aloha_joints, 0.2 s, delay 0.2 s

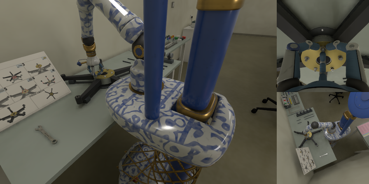R joints -2 46 -15 101 18 35 26, 531 -77 852, 1 0 -100, 65 -76 1, 20, tips 0 -18 133, 15 9 133, -16 9 133. Torso joints 576. Base. Camera -230 452 1296, 49 -66 -56, -82 -58 -3
[-0.038, 0.800, -0.262, 1.762, 0.323, 0.614, 0.452, 0.14, 0.000, -0.018, 0.133, 0.015, 0.009, 0.133, -0.016, 0.009, 0.133, 0.576, 0.000, 0.000, 0.000]

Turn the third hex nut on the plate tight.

[-0.037, 0.801, -0.262, 1.762, 0.322, 0.613, 0.451, 0.06, 0.000, -0.011, 0.133, 0.009, 0.006, 0.133, -0.011, 0.006, 0.133, 0.576, 0.000, 0.000, 0.000]
